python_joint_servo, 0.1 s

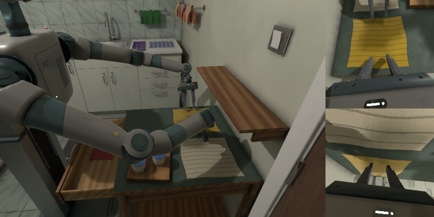R joints 59 9 -61 53 -91 60 -59, 751 77 791, 7 70 -72, -100 10 0, 50. L joints 67 35 -75 50 107 -70 -80, 755 279 790, 4 -53 -85, -100 -9 0, 50. Torso joints 709. Base. Camera 515 -711 1437, 5 84 -54, 100 -7 -2
right.servo_j([1.023, 0.162, -1.068, 0.917, -1.587, 1.050, -1.036])
right.gripper.move(0.050)
left.servo_j([1.169, 0.615, -1.317, 0.869, 1.873, -1.229, -1.397])
left.gripper.move(0.050)
torso.move(0.709)
base.move(0.000, 0.000, 0.000)

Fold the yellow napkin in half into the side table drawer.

right.servo_j([1.044, 0.112, -1.054, 0.785, -1.564, 1.054, -1.123])
left.servo_j([1.181, 0.546, -1.307, 0.723, 1.874, -1.253, -1.470])
